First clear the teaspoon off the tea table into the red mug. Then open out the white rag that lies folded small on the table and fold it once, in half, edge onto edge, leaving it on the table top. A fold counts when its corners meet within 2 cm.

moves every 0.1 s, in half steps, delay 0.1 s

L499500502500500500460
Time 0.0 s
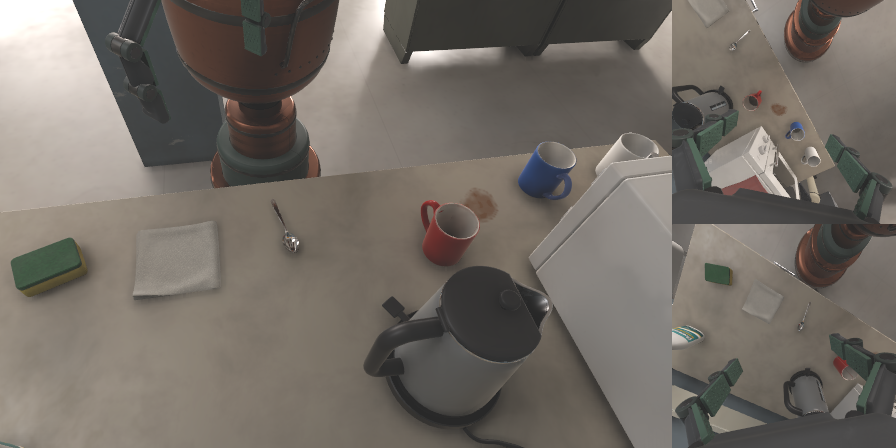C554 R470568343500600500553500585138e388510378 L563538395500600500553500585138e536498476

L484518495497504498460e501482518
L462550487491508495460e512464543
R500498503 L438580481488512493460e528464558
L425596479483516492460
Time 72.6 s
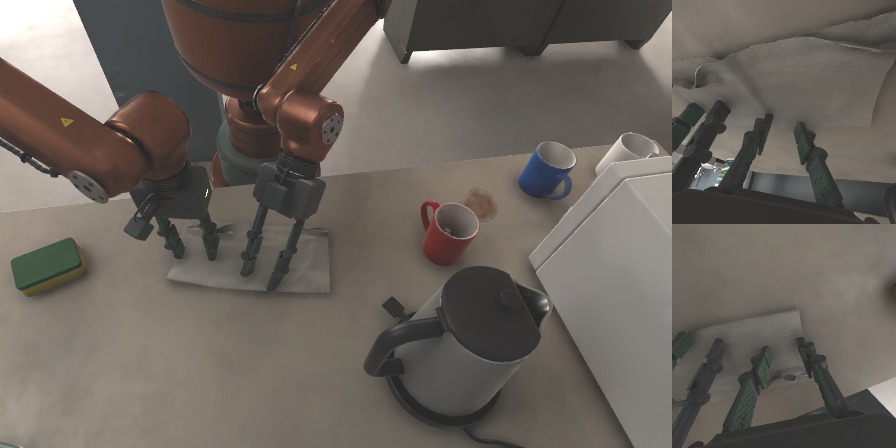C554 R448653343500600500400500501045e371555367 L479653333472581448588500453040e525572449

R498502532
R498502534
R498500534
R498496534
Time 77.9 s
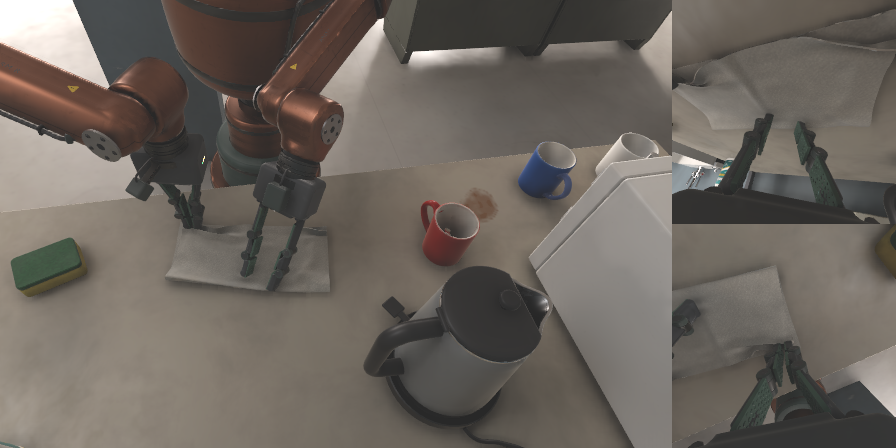C554 R444653360500600500400500500006e361567375 L479653333472581448588500453040e525572449

R487504500
R483502499
R480502499
R487504500
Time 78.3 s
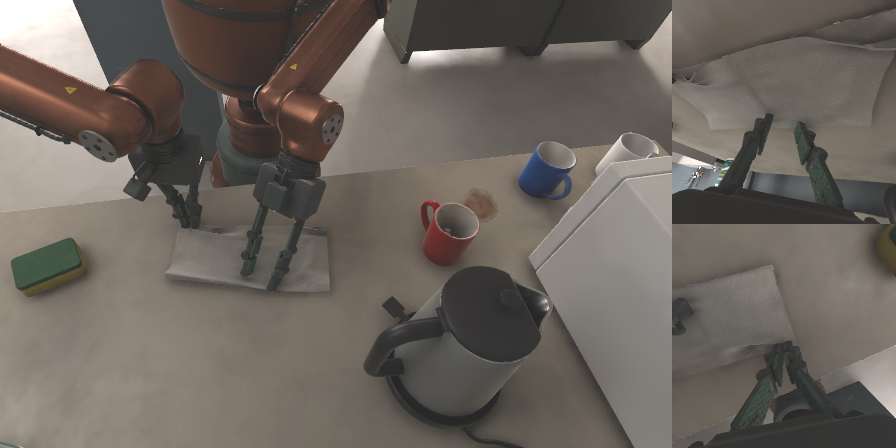C554 R442654360500600500400500500006e360567377 L479653333472581448588500453040e525572449

R493508499
L500508500
hold
hold
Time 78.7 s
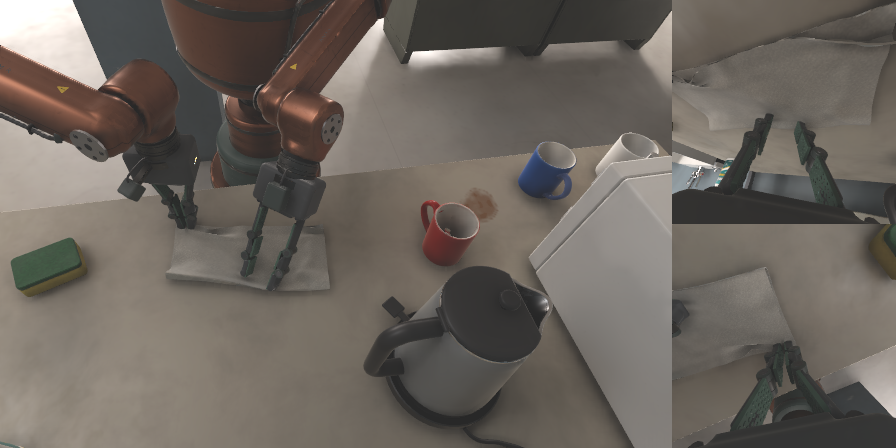C554 R441654360500600499400500500006e358568378 L479653333472581448588500453040e525572449

hold
L505484507
L514464514503498500500
L543454529504490498500
R499506502 L569464548510482497500e573432520
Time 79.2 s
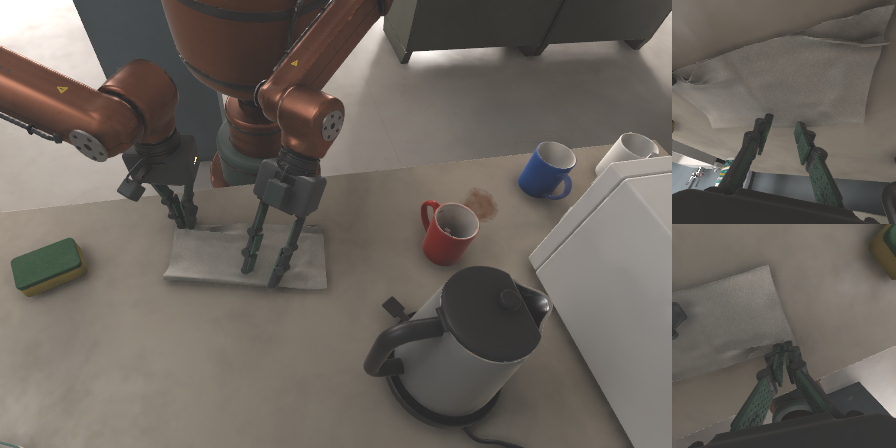C554 R441654360500600499400500500006e358568379 L481650335473581448589500454040e530567450

L592476561514474496500e578430527
L597484565514474496500e575434531
L580502564511478496500
L558518556507486498500
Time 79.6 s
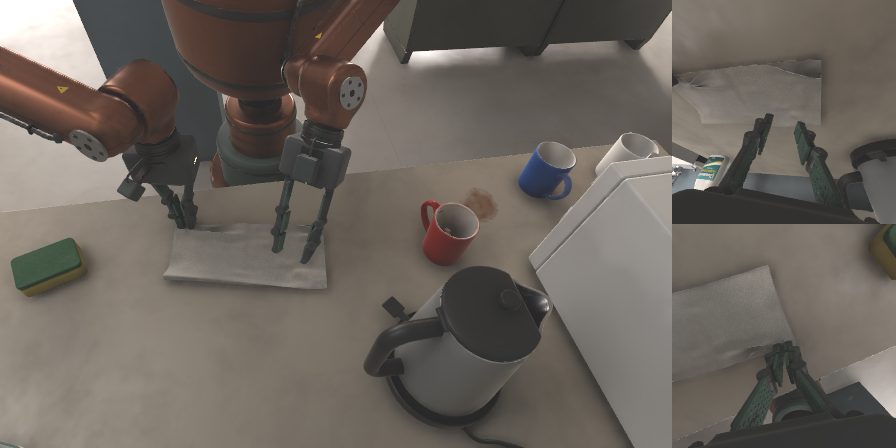C554 R441654360500600499400500500006e358568379 L496645345483585450595500468040e544555455

L530520537
L512510517503498500500
hold
hold
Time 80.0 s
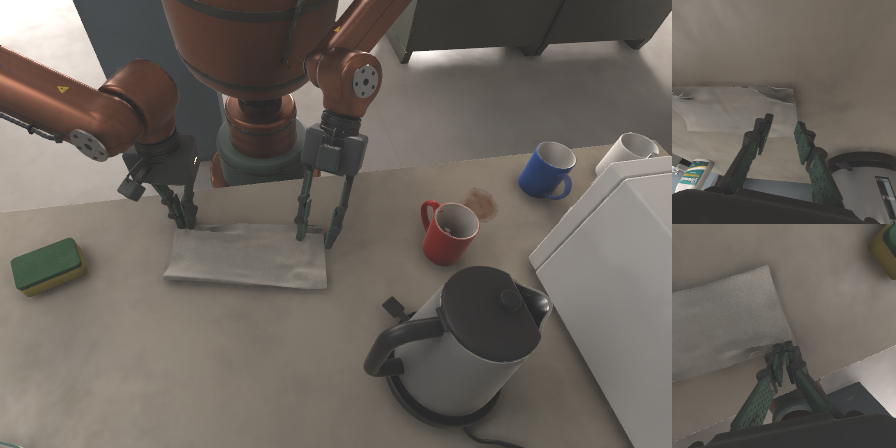C554 R441654360500600499400500500006e358568379 L501648351486586451596500472040e548555457

hold
L497504500500496500467
L495508503500494500500
L492514507500494500500
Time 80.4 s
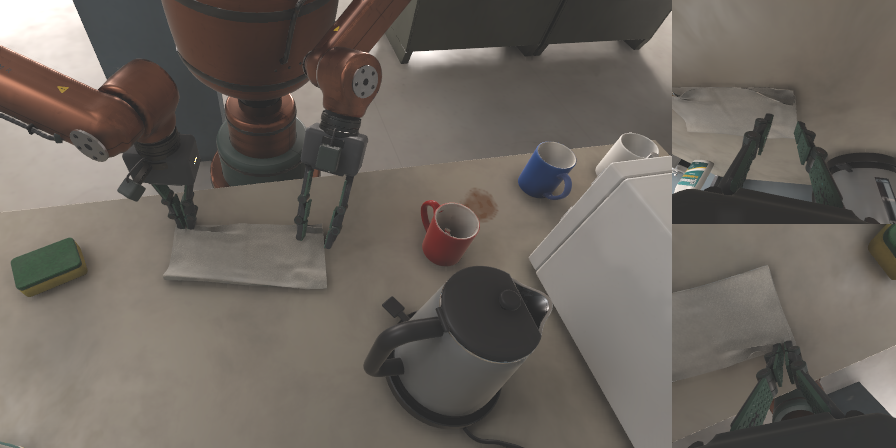C554 R441654360500600499400500500006e358568378 L501648351486586452596500473039e547555457

L495516509
L500514516
L503512522
L506510525
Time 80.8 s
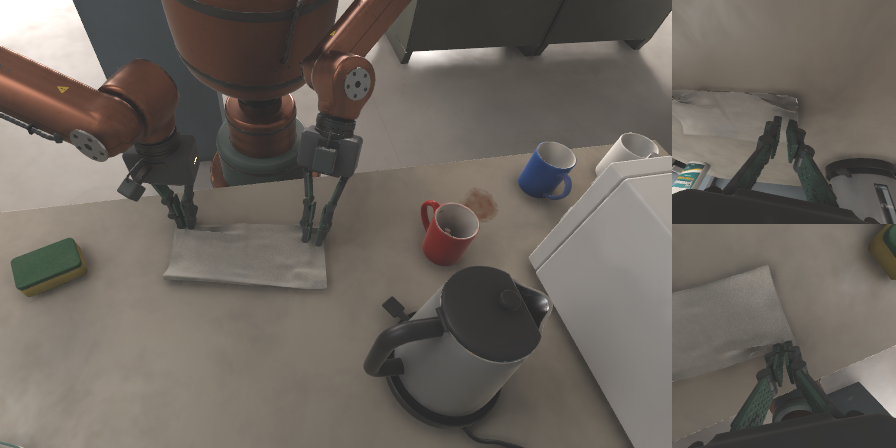C554 R441654360500600499400500500006e358568378 L501651353488587451597500475004e548556457

L506510525
L507510523e517496511
L506510525
L503510518
